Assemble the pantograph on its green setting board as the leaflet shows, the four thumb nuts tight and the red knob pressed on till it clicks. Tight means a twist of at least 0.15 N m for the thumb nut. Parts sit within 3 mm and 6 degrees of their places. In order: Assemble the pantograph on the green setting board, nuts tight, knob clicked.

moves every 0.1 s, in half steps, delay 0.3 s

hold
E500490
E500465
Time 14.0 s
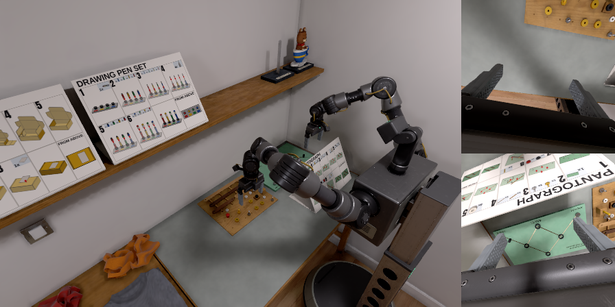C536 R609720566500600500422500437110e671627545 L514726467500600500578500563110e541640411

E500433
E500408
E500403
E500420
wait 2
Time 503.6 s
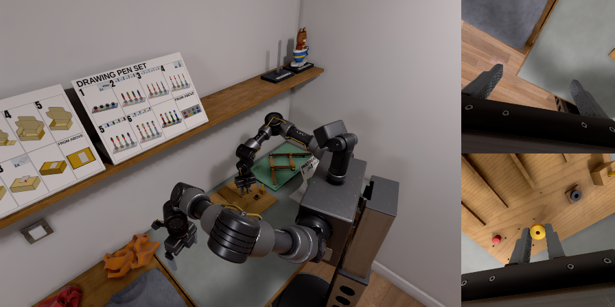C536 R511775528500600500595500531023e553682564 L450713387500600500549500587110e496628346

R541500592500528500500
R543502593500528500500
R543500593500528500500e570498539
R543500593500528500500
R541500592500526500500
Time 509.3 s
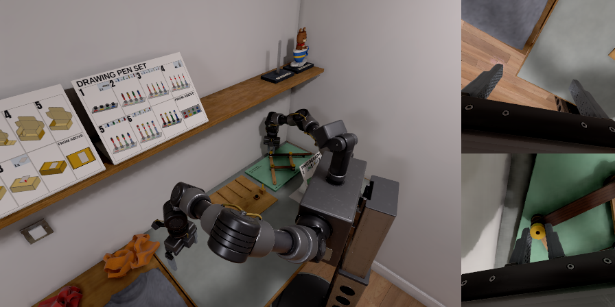C536 R560785634500600501596500474023e597692588 L450713387500600500549500587110e496628346

R500504500
R500502500
R500502500
hold
hold
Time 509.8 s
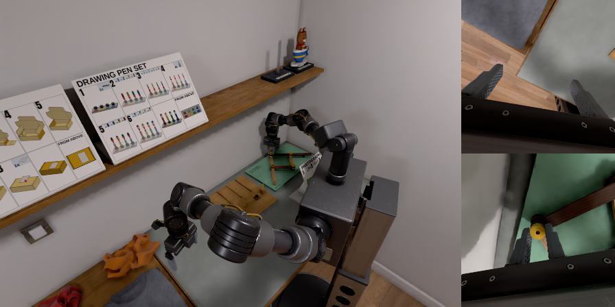C536 R560786633500600501596500474023e596693588 L450713387500600500549500587110e496628346

hold
R500502500498504499500
R500502500500512500500
R500504500500522500500
R500502500500532500500
R502504501500538500500
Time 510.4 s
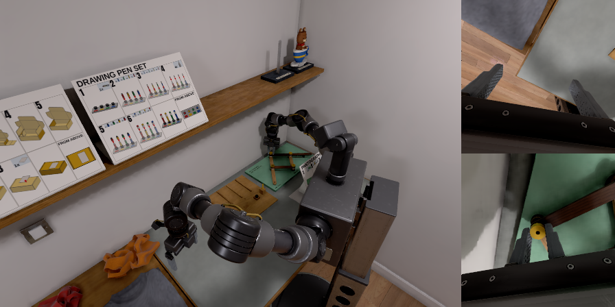C536 R560786633500600500596500471023e596693588 L450713387500600500549500587110e496628346

R502504501500540500500
R502504501500540500500
R502504501500542500500
R502502501500542500500
R502504501500540500500
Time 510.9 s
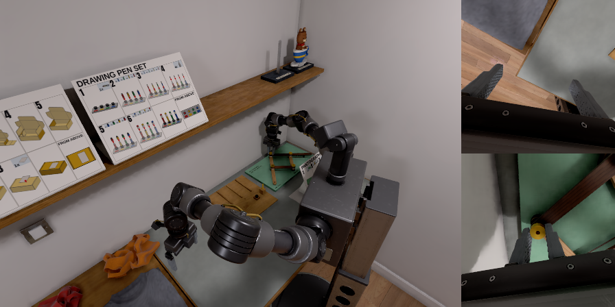C536 R560786633500600500583500444023e596695588 L450713387500600500549500587110e496628346

R502504501500540500500
R500502500500540500500
R502502501498542499500
R502504501498540499500
R500504500500540500500
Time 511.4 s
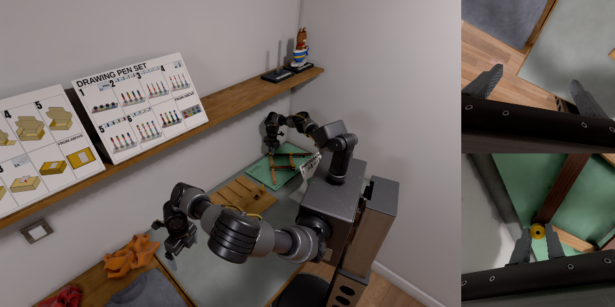C536 R560786633500600501559501419023e596697588 L450713387500600500549500587110e496628346

R500502500500540500500
R502502501500542500500
R502504501500542500500
R500504500500540500500
R500502500500540500500
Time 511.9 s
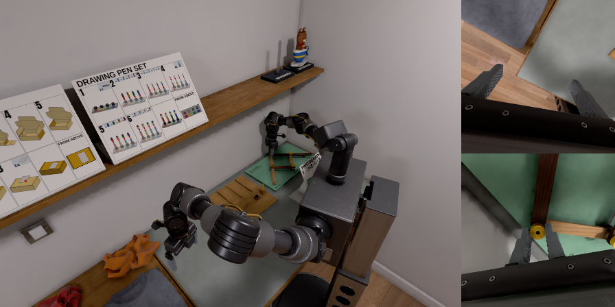C536 R560786634500600500528500404023e595698588 L450713387500600500549500587110e496628346

R500502500500540500500
R500504500500540500500
R500504500500540500500
R500502500500542500500
R500502500498540499500
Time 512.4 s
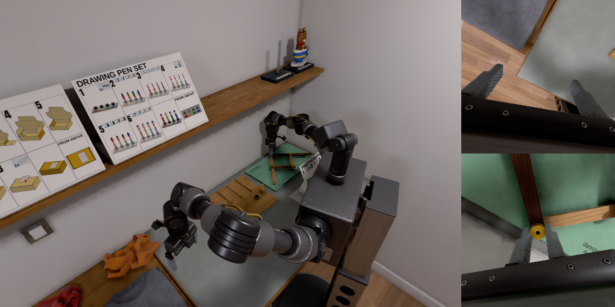C536 R560786634500600500494500400023e595700588 L450713387500600500549500587110e496628346

R500502500497540501500
R500502500499540502500
R501504498500540500500
R501502498500540500500
R500502500500542500500
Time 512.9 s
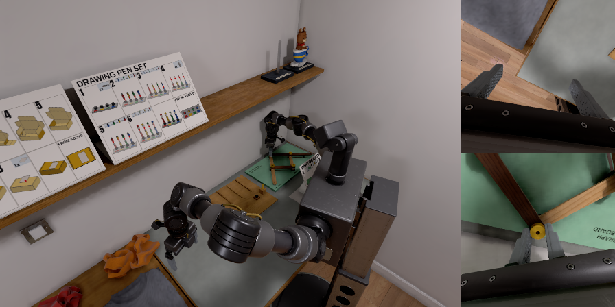C536 R560786634500600500461500408023e594701587 L450713387500600500549500587110e496628346

R500502500500540500500
R500504500500540500500
R500502500500540500500
R500502500500540500500
R500502500500540500500
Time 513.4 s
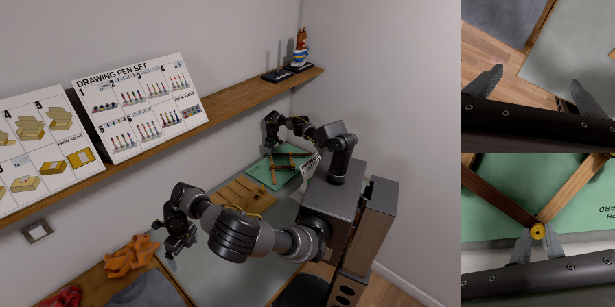C536 R560786634500600500432500427023e594702587 L450713387500600500549500587110e496628346

R500504500500540500500
R500502500499540502500
R500502500499540502500
R500502500500540500500
R500504500500540500500
